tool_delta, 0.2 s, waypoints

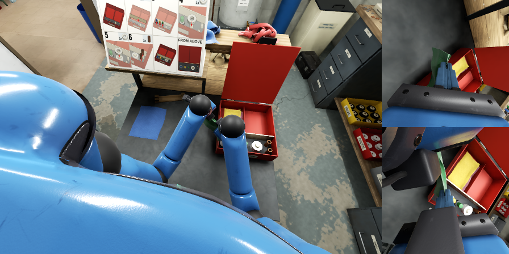R 146 625 345, 8 89 44, 74 -35 58, 3. L 75 626 432, 19 87 45, 70 -44 56, 3. Base. Head 26 60. Camera 800, 0 87 50, 100 0 0

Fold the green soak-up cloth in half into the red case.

R482515496500500517502 L479530506496497515497 B500500499 E499500
